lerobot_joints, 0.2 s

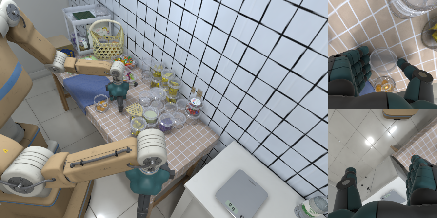R joints 57 16 61 18 -116 -81, 662 -241 297, 0 0 -100, 0 100 0, 156, tips 0 -96 181, 43 93 184, 14 93 184, -14 93 184, -43 93 184. L joints 7 25 90 -157 96 -68, 430 404 28, 0 3 -100, 34 -94 -3, 82, tips 0 59 180, 43 -49 184, 14 -49 184, -14 -49 184, -43 -49 184. Torso joints 600. Camera 654 -507 990, 5 68 -73, 99 6 13
{"right_j1.pos": 56.9, "right_j2.pos": 16.1, "right_j3.pos": 61.2, "right_j4.pos": 18.4, "right_j5.pos": -116.1, "right_j6.pos": -80.6, "right_grip.pos": 100, "right_thumb_x.pos": 0.0, "right_thumb_y.pos": -95.8, "right_thumb_z.pos": 180.6, "right_index_x.pos": 42.7, "right_index_y.pos": 92.9, "right_index_z.pos": 183.7, "right_middle_x.pos": 14.2, "right_middle_y.pos": 92.9, "right_middle_z.pos": 183.7, "right_ring_x.pos": -14.2, "right_ring_y.pos": 92.9, "right_ring_z.pos": 183.7, "right_little_x.pos": -42.7, "right_little_y.pos": 92.9, "right_little_z.pos": 183.7, "left_j1.pos": 7.2, "left_j2.pos": 25.3, "left_j3.pos": 89.7, "left_j4.pos": -156.7, "left_j5.pos": 96.2, "left_j6.pos": -68.3, "left_grip.pos": 53, "left_thumb_x.pos": 0.0, "left_thumb_y.pos": 58.7, "left_thumb_z.pos": 180.3, "left_index_x.pos": 42.7, "left_index_y.pos": -49.4, "left_index_z.pos": 184.1, "left_middle_x.pos": 14.2, "left_middle_y.pos": -49.4, "left_middle_z.pos": 184.1, "left_ring_x.pos": -14.2, "left_ring_y.pos": -49.4, "left_ring_z.pos": 184.1, "left_little_x.pos": -42.7, "left_little_y.pos": -49.3, "left_little_z.pos": 184.1, "t1.pos": 599.9}

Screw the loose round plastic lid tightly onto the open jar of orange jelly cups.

{"right_j1.pos": 56.9, "right_j2.pos": 16.1, "right_j3.pos": 61.2, "right_j4.pos": 18.4, "right_j5.pos": -116.1, "right_j6.pos": -80.6, "right_grip.pos": 100, "right_thumb_x.pos": 0.0, "right_thumb_y.pos": -95.8, "right_thumb_z.pos": 180.6, "right_index_x.pos": 42.7, "right_index_y.pos": 92.8, "right_index_z.pos": 183.7, "right_middle_x.pos": 14.2, "right_middle_y.pos": 92.8, "right_middle_z.pos": 183.7, "right_ring_x.pos": -14.2, "right_ring_y.pos": 92.8, "right_ring_z.pos": 183.7, "right_little_x.pos": -42.7, "right_little_y.pos": 92.8, "right_little_z.pos": 183.7, "left_j1.pos": 7.2, "left_j2.pos": 25.1, "left_j3.pos": 89.6, "left_j4.pos": -157.2, "left_j5.pos": 96.2, "left_j6.pos": -68.3, "left_grip.pos": 42, "left_thumb_x.pos": 0.0, "left_thumb_y.pos": 32.4, "left_thumb_z.pos": 177.3, "left_index_x.pos": 42.7, "left_index_y.pos": -41.5, "left_index_z.pos": 182.9, "left_middle_x.pos": 14.2, "left_middle_y.pos": -42.6, "left_middle_z.pos": 182.9, "left_ring_x.pos": -14.2, "left_ring_y.pos": -42.5, "left_ring_z.pos": 182.9, "left_little_x.pos": -42.7, "left_little_y.pos": -41.5, "left_little_z.pos": 182.9, "t1.pos": 599.8}
